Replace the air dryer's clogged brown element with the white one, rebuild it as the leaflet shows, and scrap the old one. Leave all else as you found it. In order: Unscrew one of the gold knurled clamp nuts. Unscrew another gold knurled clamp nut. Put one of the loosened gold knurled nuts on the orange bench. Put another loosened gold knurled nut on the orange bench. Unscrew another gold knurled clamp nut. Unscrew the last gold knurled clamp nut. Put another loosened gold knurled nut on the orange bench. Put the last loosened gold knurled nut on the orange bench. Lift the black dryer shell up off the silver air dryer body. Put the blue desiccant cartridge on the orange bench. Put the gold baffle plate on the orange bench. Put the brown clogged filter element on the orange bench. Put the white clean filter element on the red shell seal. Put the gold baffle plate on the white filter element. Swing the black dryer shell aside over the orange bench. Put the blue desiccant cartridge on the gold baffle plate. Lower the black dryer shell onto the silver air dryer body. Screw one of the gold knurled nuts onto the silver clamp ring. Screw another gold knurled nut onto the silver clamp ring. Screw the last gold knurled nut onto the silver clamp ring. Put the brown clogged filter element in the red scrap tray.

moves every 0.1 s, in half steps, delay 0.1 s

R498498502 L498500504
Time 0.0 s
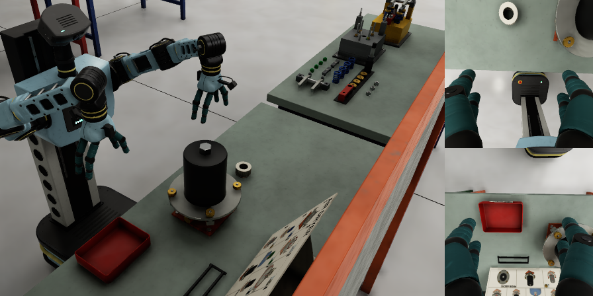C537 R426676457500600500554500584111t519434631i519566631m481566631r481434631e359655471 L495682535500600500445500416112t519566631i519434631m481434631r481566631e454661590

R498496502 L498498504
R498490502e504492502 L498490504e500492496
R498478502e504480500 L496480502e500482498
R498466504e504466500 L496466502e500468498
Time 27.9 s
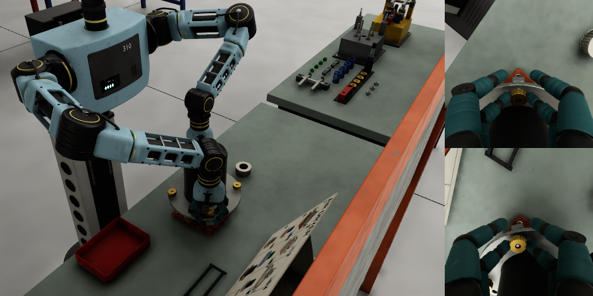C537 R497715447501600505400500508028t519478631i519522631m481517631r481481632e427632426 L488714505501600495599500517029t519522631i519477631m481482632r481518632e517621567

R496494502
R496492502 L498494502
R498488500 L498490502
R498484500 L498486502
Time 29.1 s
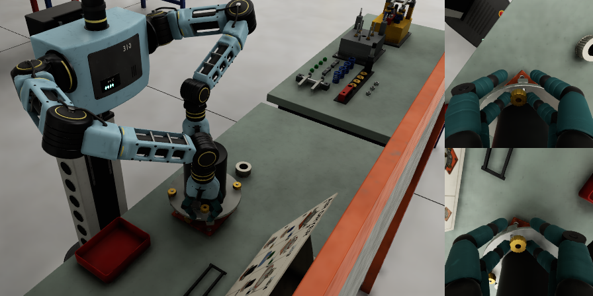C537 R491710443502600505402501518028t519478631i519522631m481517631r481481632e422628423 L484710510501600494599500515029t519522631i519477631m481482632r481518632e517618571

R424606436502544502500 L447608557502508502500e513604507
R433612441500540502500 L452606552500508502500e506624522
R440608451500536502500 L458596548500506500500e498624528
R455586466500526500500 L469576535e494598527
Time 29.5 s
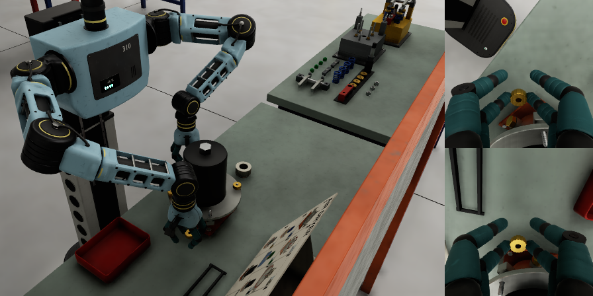C537 R480726432502600505409500540028t519478631i519523631m481517631r481481632e413634418 L476726518500600495599500511029t519522631i519477631m481482632r481518632e518631571

R470562478 L480558524e494570523
R483546491 L491544513e493548515
R492536497 L497534506e493538513
R496524500498502500500 L498522502
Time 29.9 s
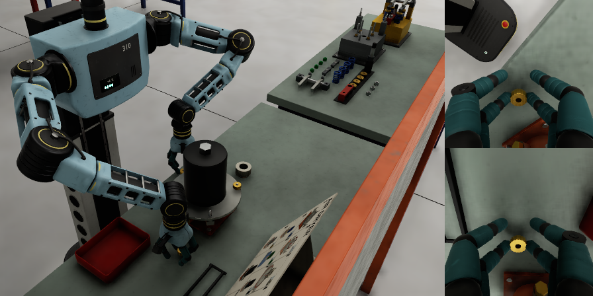C537 R476736429502600505412500548028t519478631i519523631m481517631r481481632e410639417 L473735522501600495600500510029t519522631i519477631m481482632r481518632e517645575

L500512502
hold
hold
hold
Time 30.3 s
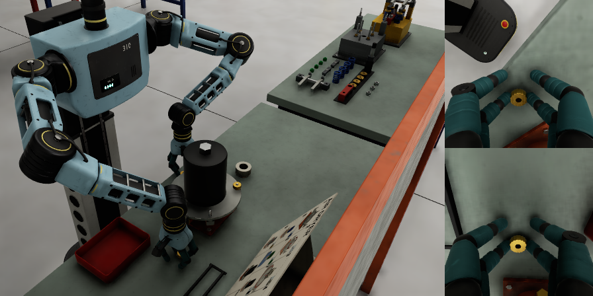C537 R476738428502600505413500549028t519478631i519523631m481517631r481481632e411640417 L473738522501600495600500510029t519522631i519477631m481482632r481518632e517648576

R498498502m500488496r500513496 L498498500m500513496r500488496
R498494500m500499500r500499500 L498496502m500499500r500499500
R498492500t500498500i500502500m500502500r500498500 L498492500t500502500i500498500m500498500r500502500
R498486502t500495500i500505500m500504500r500496500 L500484500500502500500t500505500i500495500m500496500r500504500
R497458510500504498500t500497500i500504500m500504499r500497499 L502458496500504500500t500504500m500492499r500509499
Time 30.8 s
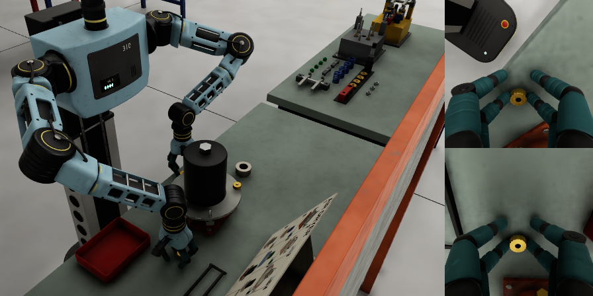C537 R476738428502600505413500549029t519477631i519523631m481518632r481479632e411640417 L473737522501600495600500510029t519523631i519477631m481480632r481519632e517648576

R496426522500512498500i500502500 L507426489500508500500t500502500i500498500
R490404545500524500500m500506500r500495500 L522398478500518500500m500495499r500505499e511432509
R483396566500538500500m500505500r500497500 L541380464500530500500m500499500r500501500
R477402582500546502500 L560376453500540500500m500501500
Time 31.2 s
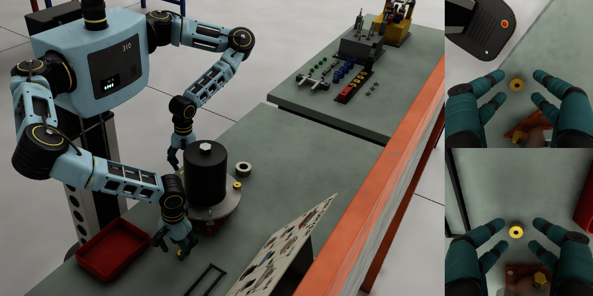C537 R475729431504600504416501553036t519474631i519526631m481522631r481476631e408635416 L474728520501600495600500506037t519526631i519473631m481473632r481527631e518642577

R473414589502552502500e488450497 L574382448500548500500
R471426591502554502500e498452502 L588408443500558500500
R469438591502554502500e502460504 L601436439500564500500
R472450593500554502500 L614464442500570500500
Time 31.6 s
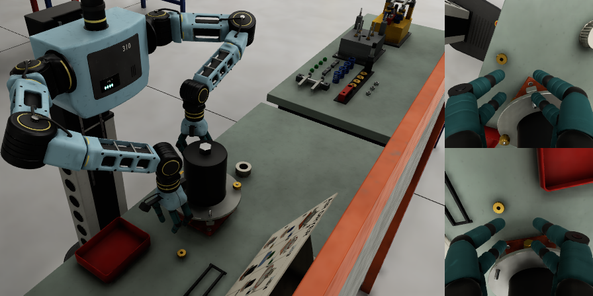C537 R472715444505600503432501574036t519474631i519526631m481526631r481474632e405627415 L485710513499600495598500482036t519526631i519474631m481474632r481526631e519630580

R472460593500554502500 L620482448500572500500
R474472593502554500500 L622490446498572500500
R473482591502552500500 L615496438498572498500
R475490584502548500500 L604496421498572498500
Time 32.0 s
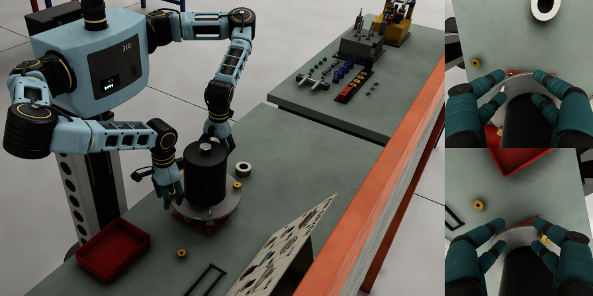C537 R467708458505600502457501590036t519474631i519526631m481526631r481474632e407623416 L503706504497600496584501446036t519526631i519474631m481474632r481526631e518628578

R478492574502542502500 L587496409498572498500
R484496549502530502500 L566498402498566498500
R490498527 L547498408498558498500
L527498434498540496500
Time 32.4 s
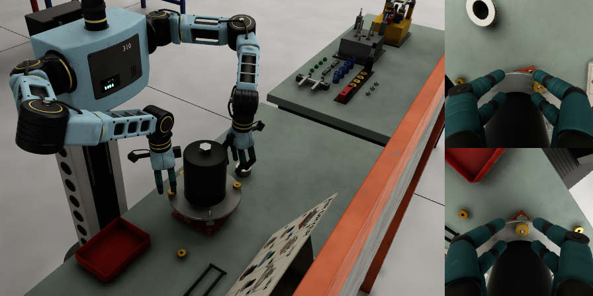C537 R464707470505600501480500598036t519474631i519526631m481526631r481474632e412622418 L518705491495600497558501418036t519526631i519474631m481474632r481526631e518630566

hold
hold
hold
R498498502
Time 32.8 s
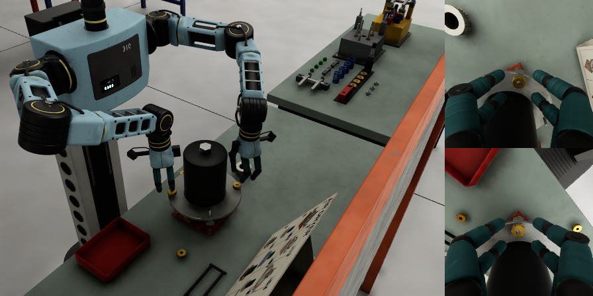C537 R464707471505600501482500598036t519474631i519526631m481526631r481474632e413622418 L522705482495600498543500410036t519526631i519474631m481474632r481526631e516632558

hold
R498502500t500501500i500499500m500499500r500502499 L498504500500500500500t500499500i500501500m500502500r500499500
R498524500t500509498i500485496m500485496r500516496 L498524502t500490497i500514496m500515496r500486496
R498546498t500503500i500496500m500497500r500503500 L498544504t500496500i500504500m500503500r500496500
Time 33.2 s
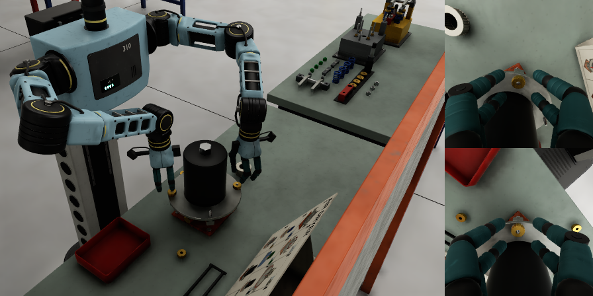C537 R464707471505600501482500598035t519475631i519526631m481526631r481475631e413622418 L522705482495600497543500410035t519526631i519474631m481475632r481526631e516632558

R498554498t500513496i500480493m500480493r500520493 L498554504t500487496i500518494m500519493r500481493
R498550496t500498501i500504501m500504501r500495501 L498550504t500502501i500497501m500496501r500504501
R499532486498498498500r500495501 L491534515t500503501m500495501
R496516476i500510503m500510503 L490516529r500509503e506496522
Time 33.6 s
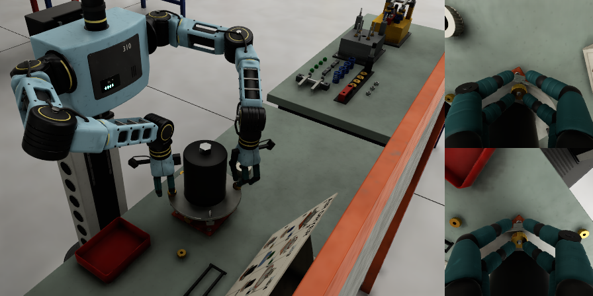C537 R464715470505600501482500598016t519482629i519515629m481514628r481486629e414626419 L522713483495600498543500410017t519518630i519485629m481485629r481515629e515636557

R474510472m500509504 L511506539i500495502r500506502
R450510480m500508504 L537506537
R445510509e481498492 L551508506
R463506539m500504502e515502507 L544508470
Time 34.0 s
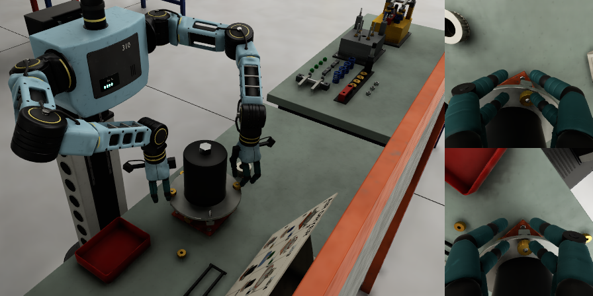C537 R460716467506600501481500598028t519478631i519522631m481524631r481478631e410627417 L524714488495600497543499410028t519522631i519478631m481478631r481525631e517635561

R504498550m500499500e544496518 L506500451r500499500
R540496543m500498499 L468496454r500499500
R561496529m500497499 L443496463
R565498513 L438496473
